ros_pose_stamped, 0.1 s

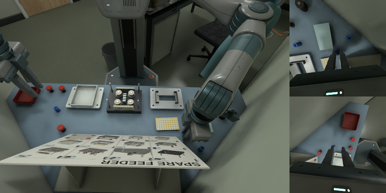R 598 -285 128, 0 0 -100, -100 -1 0, 32. L 723 293 22, 0 0 -100, 100 1 0, 16. Base. Camera 921 121 578, -56 1 -83, -1 100 2
right_pose: {position: {x: 0.5985, y: -0.2851, z: 0.1283}, orientation: {x: -0.711, y: 0.704, z: 0.000, w: 0.001}}
right_gripper: {position: 0.0319}
left_pose: {position: {x: 0.7232, y: 0.2927, z: 0.0218}, orientation: {x: 0.705, y: 0.709, z: 0.001, w: 0.001}}
left_gripper: {position: 0.0159}
base: {forward: 0.0000, left: 0.0000, turn_left: 0.000}

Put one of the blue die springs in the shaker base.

left_pose: {position: {x: 0.7219, y: 0.2899, z: 0.0374}, orientation: {x: 0.705, y: 0.710, z: 0.001, w: 0.001}}
left_gripper: {position: 0.0000}
